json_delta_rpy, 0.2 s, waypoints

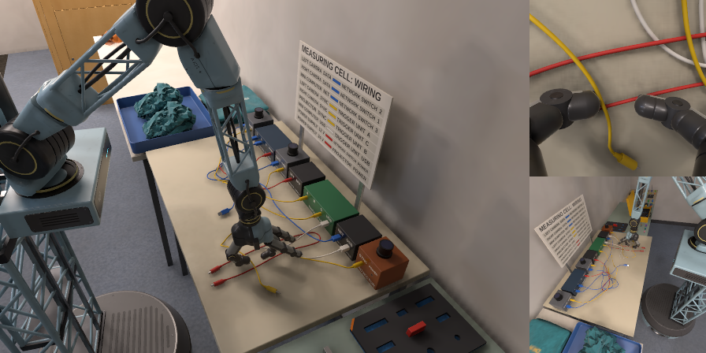R 564 -129 18, 9 1 -100, 100 3 9, 31, tips 0 -29 158, 30 125 157, 0 26 160, -30 125 157. Base. Camera 413 -843 909, 19 76 -62, 97 -23 1

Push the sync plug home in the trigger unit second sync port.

{"arm": {"position": {"x": 0.1, "y": 0.0, "z": 0.9}, "grip": 0.21, "thumb": {"thumb_x": 0.0, "thumb_y": -0.4, "thumb_z": 0.0}, "index": {"index_x": 0.0, "index_y": 0.6, "index_z": -0.1}, "middle": {"middle_x": 0.0, "middle_y": 0.2, "middle_z": -0.1}, "ring": {"ring_x": 0.0, "ring_y": -0.1, "ring_z": 0.1}}}
